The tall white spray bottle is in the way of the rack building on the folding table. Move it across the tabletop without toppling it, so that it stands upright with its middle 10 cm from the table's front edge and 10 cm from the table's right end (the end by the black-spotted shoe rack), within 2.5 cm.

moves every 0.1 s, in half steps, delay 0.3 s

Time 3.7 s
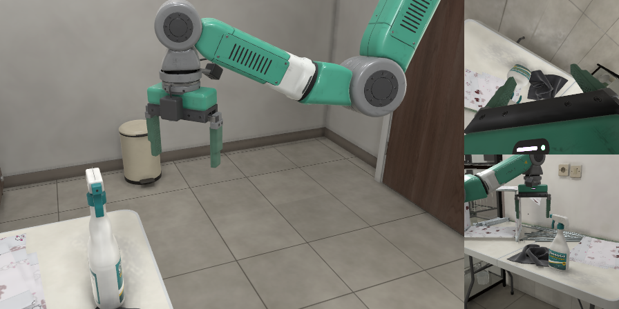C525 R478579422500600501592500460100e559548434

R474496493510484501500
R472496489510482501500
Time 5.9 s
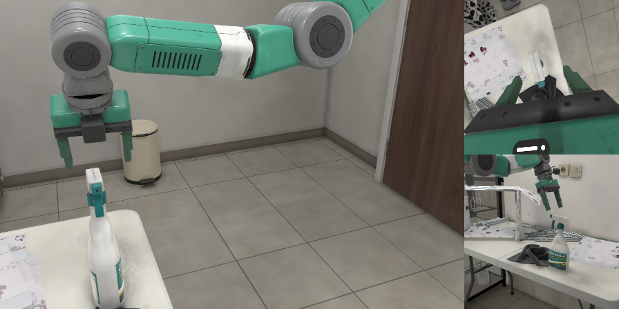C525 R442575411487592538595500531083e530525422

hold
hold
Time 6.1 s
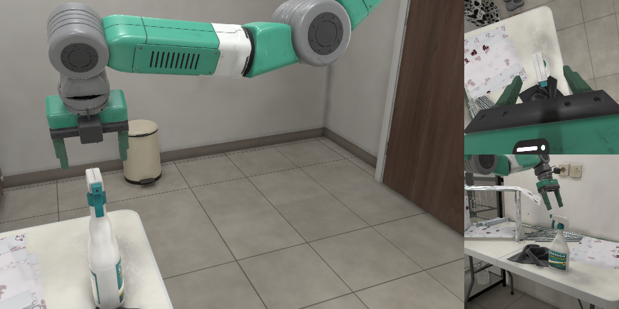C525 R441574411486591540594500534083e529524422

hold
hold
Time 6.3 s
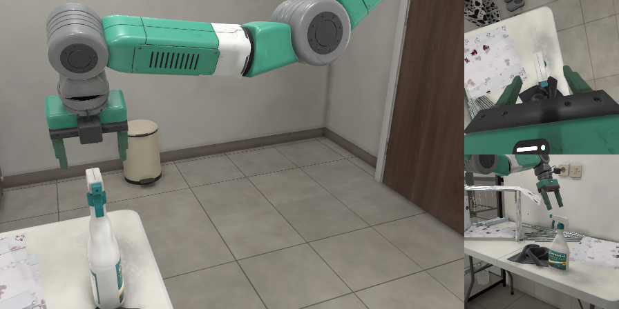C525 R441574411485591540594500535083e529523422

R500498500e499506498
Re499514498
Re499520498
Re499522498
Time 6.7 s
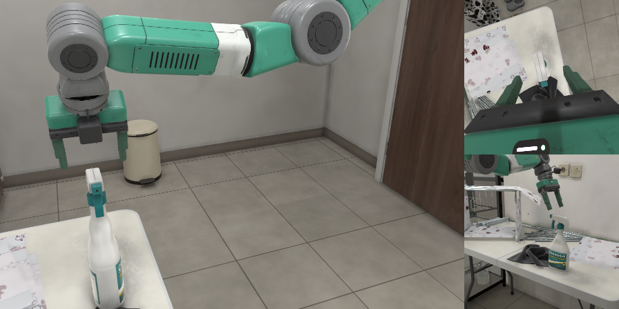C525 R441574411485591540594500534083e529524422

Re498524497
Re496528498
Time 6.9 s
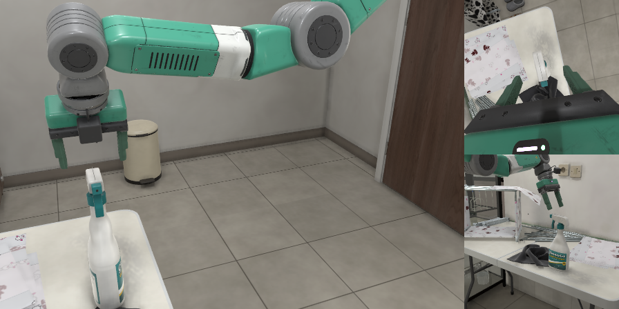C525 R441574411485591539594500534083e529525422

Re496532498
Re493534497
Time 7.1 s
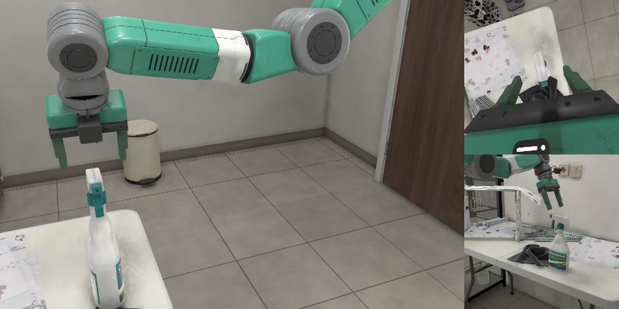C525 R441574411485591539594500535083e529527421

Re493534497
Re493534497
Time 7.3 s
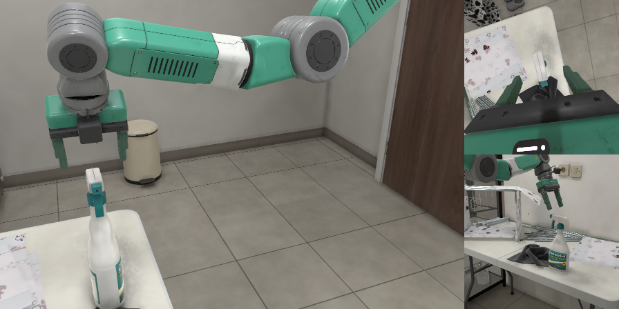C525 R441574411485591539594500535083e529530421

Re493532497
Re492530495
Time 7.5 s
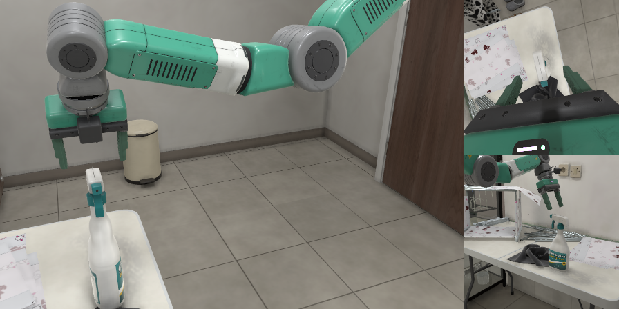C525 R441574411485591539594500535083e528533421

Re491528496
Re491530496
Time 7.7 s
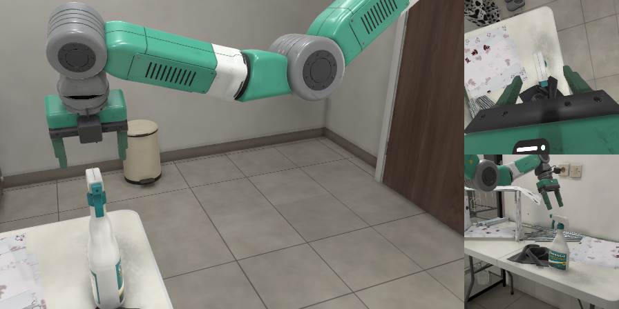C525 R441574411485591539594500535083e528537421

Re491530496
Re491530496
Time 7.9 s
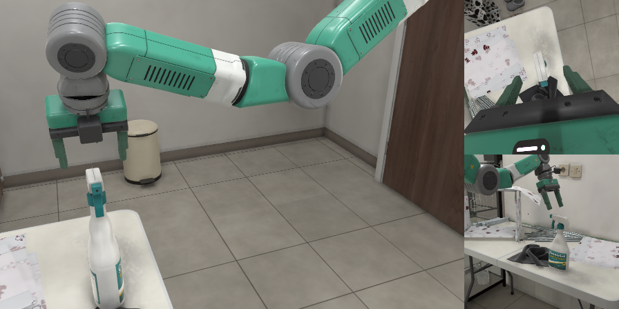C525 R441574411485591539594500535083e527542420

Re491528496
Re491526496
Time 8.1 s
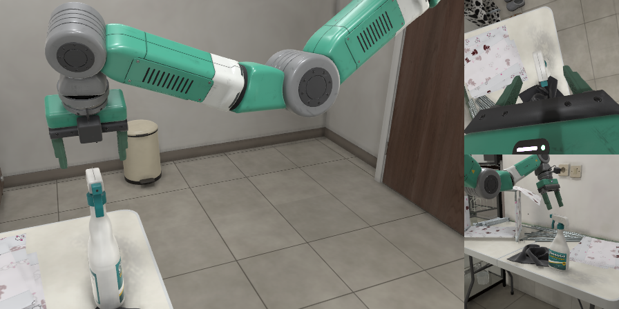C525 R441574411485591539594500535083e526545420

R500502500e492522495
Re493516497
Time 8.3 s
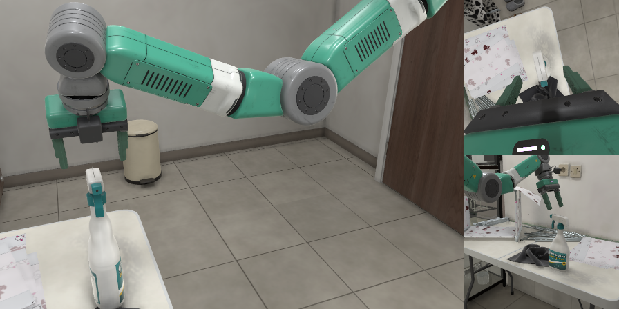C525 R441574411485591539594500535083e525548420

Re497510495
hold
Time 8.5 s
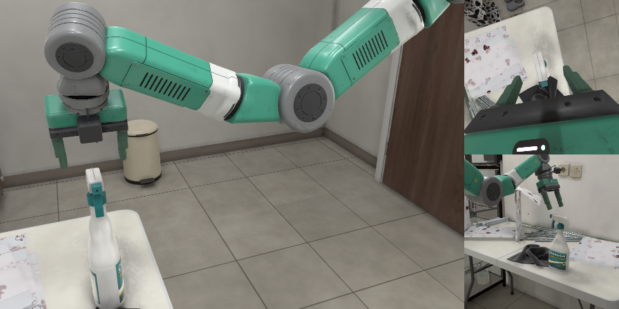C525 R441574411485591539594500535083e524551419

Re501504494
hold
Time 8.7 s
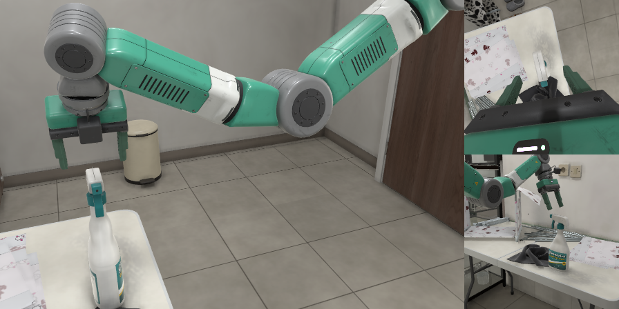C525 R441574411485591539594500534083e524552419

hold
hold
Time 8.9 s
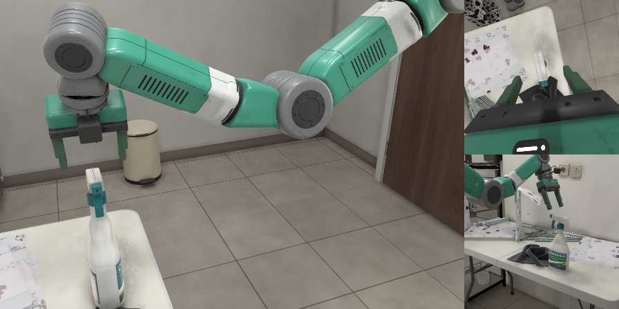C525 R441574411485591539594500535083e524552418

hold
R499508503500500500477
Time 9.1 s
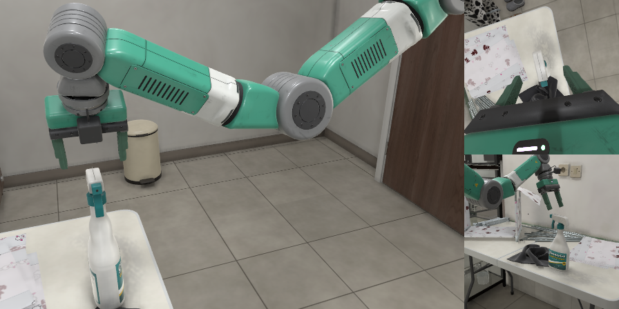C525 R441574411485591539594500535083e524552418

R499514506
R496520509
R495522510500498500500
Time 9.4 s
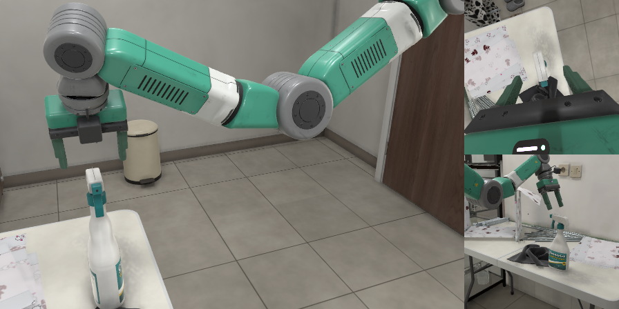C525 R441574411485591540594500535083e524552418

R493524511
R493526511
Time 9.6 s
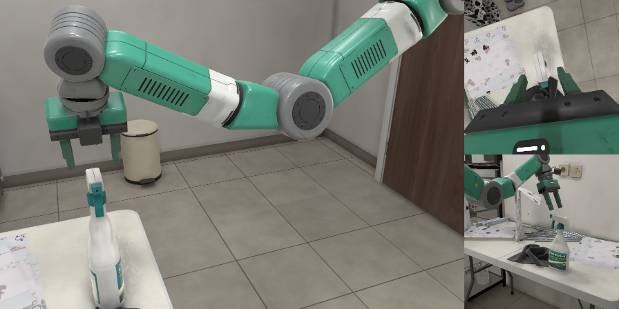C525 R441576411485591540594500535060e524553419

R495528510
R493532511
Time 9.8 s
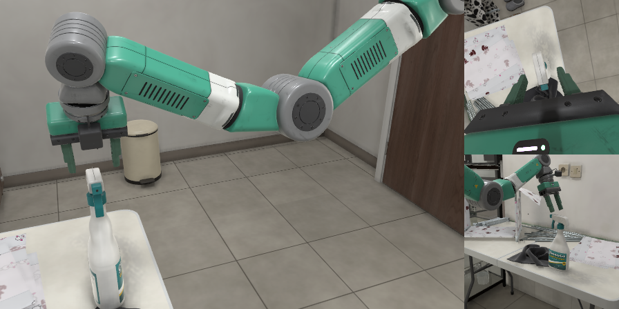C525 R440578412485591539594500535060e525554419

R494532513
R494530513500498500500
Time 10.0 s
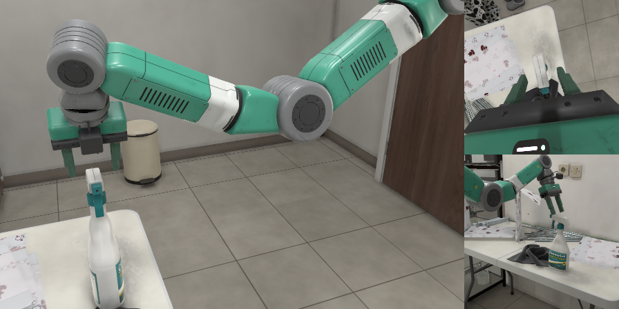C525 R439580414485591539594500535060e525554420

R495526510
R494526509
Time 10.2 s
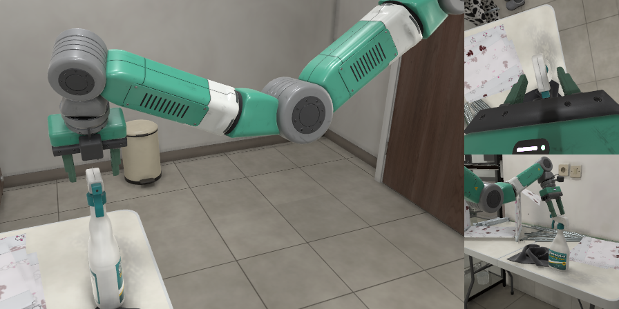C525 R439584415485591539594500535060e525555421

R495522508
R497516507
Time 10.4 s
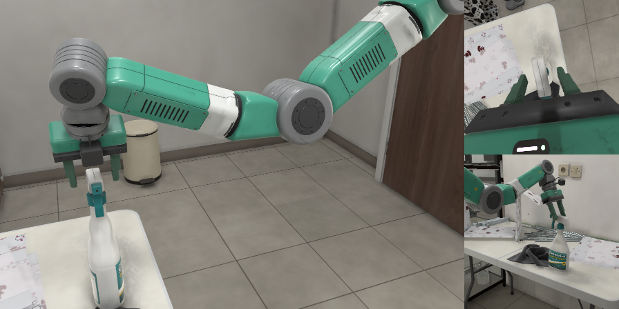C525 R438587416485591539593500536060e525557422

R498508504
hold
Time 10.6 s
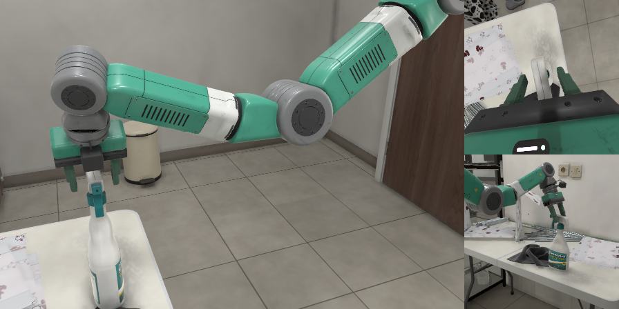C525 R437590417485591539593500536060e525557423

hold
hold
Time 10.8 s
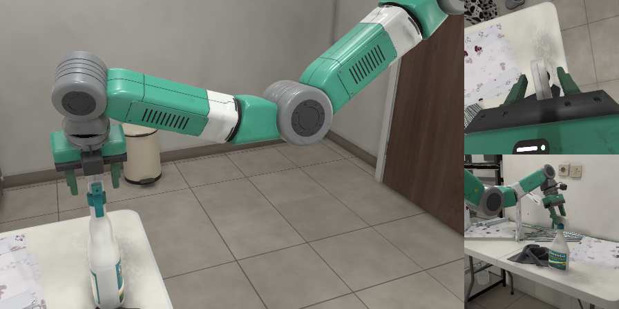C525 R437591418485591539593500536060e526557423

R500500500500500500460
R500500500500500500460
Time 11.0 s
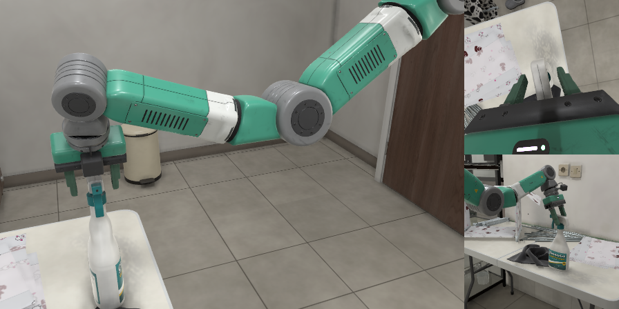C525 R437591418485591539593500536060e525557423

R500500500500500500460
R500500500500500500475
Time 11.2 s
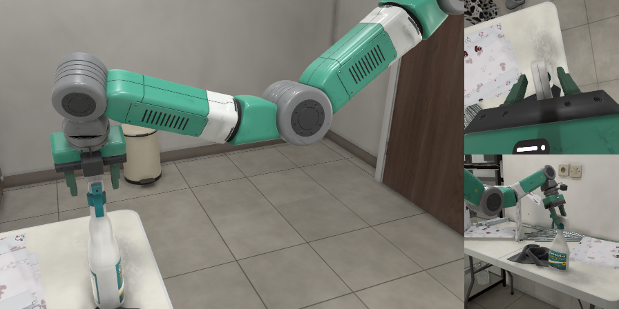C525 R437591418485591539593500536057e525557423

R502500499
hold
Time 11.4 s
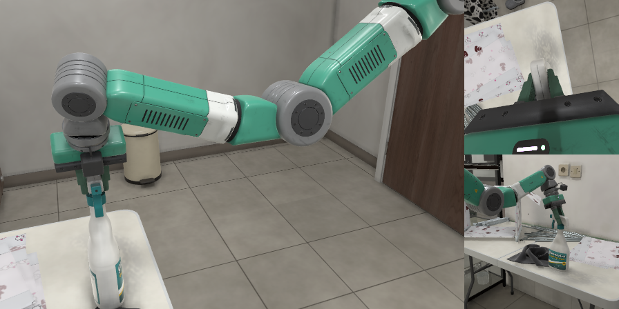C525 R437591418485591539593500536024e525557423

hold
hold
R499492503
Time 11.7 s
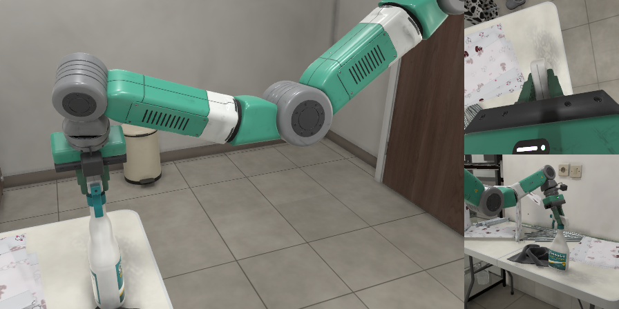C525 R437591418484591539593501536024e526557423

R499486506
R498478508501498497500
R495474508502498499500
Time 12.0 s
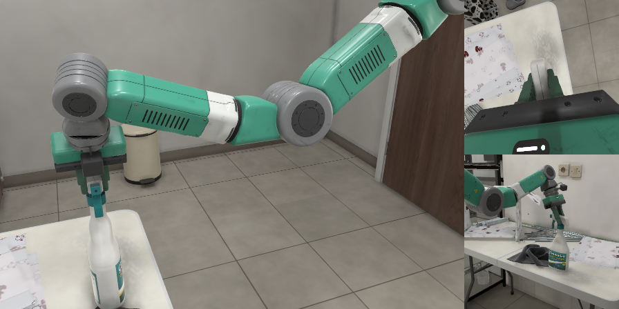C525 R437591418484591539593501536024e526557423

R493478511
R493480516
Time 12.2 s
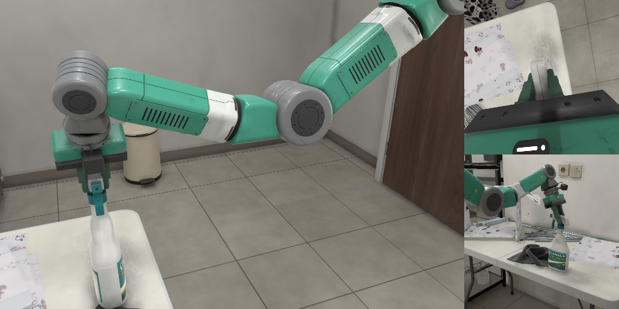C525 R437590419485591539593499537024e525557423

R491484520
R491486523
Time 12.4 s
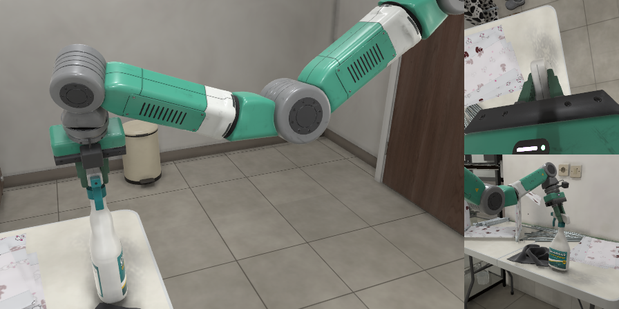C525 R437588420485591540593499537024e524556424

R488490526
R487490532
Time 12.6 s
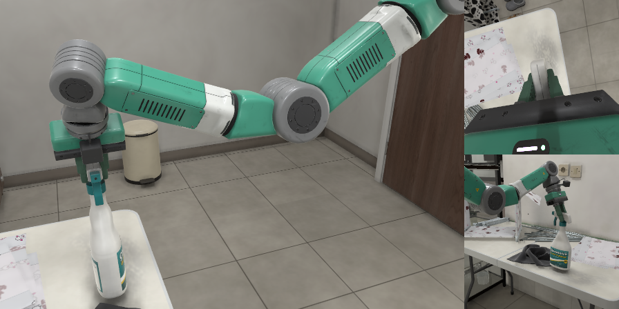C525 R436587422485591540593499537024e524556424

R482490539
R482490542
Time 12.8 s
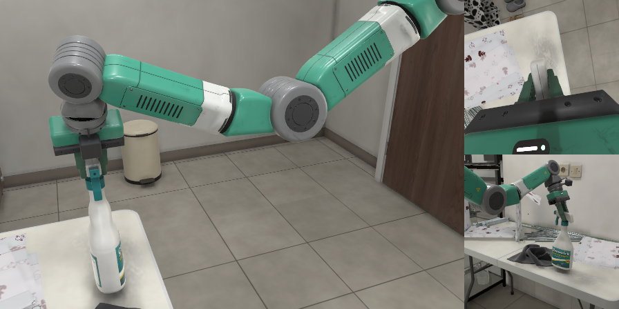C525 R435586424485591540593499537024e524556425

R481492545
R480492548
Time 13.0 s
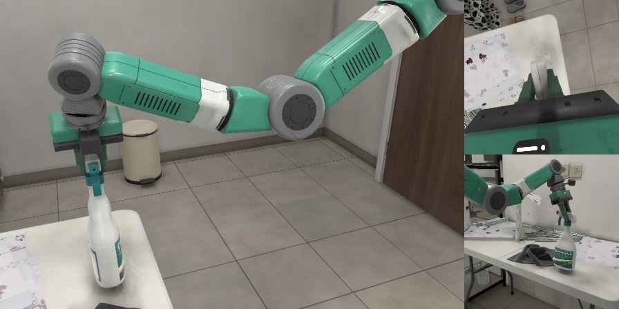C525 R433586429485591540593499537024e522555427

R483492548
R485494547
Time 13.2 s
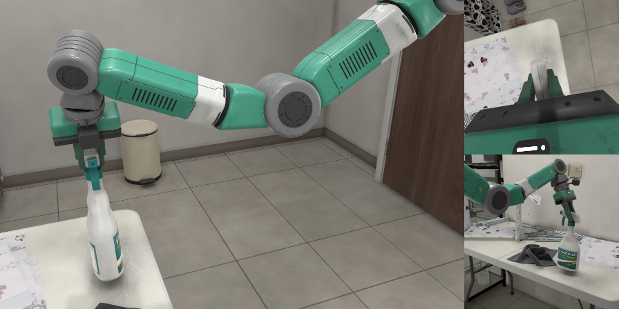C525 R432585432485591540593499537024e522555428

R484496546
R482496542
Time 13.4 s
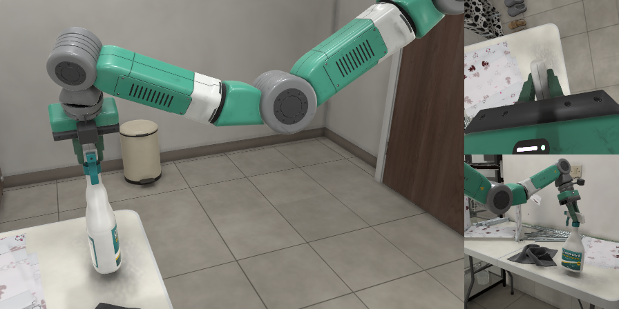C525 R430585437485591540593499537024e520555431

R482496542
R482496542
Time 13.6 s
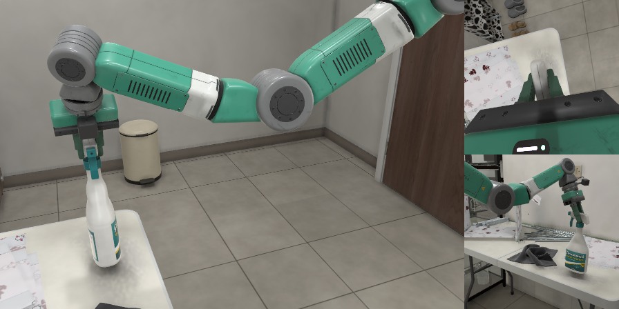C525 R428585442485591540593499537024e520554433

R482496542
R485498540
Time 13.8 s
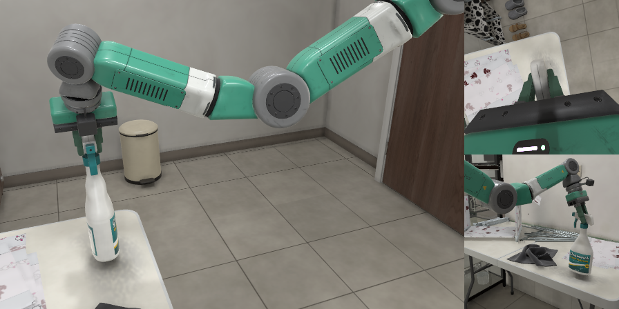C525 R427585447485591540593499537024e519554435

R487498539
R486498537
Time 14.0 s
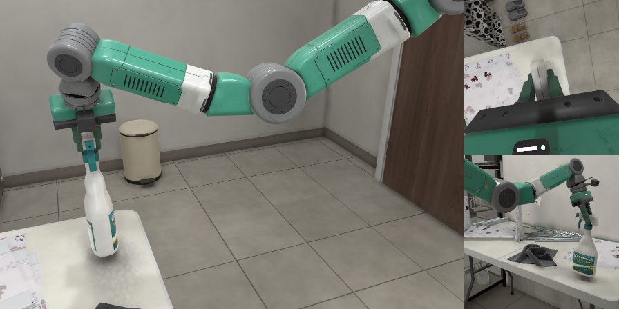C525 R425585451485591540593499537024e517552437

R486496535
R487498532
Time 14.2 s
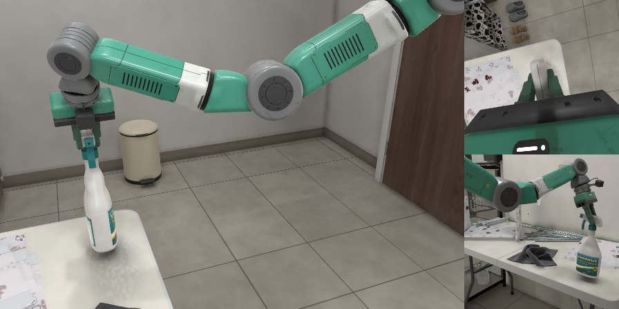C525 R423586456485591540593499537024e516552439

R489498528
R491500523
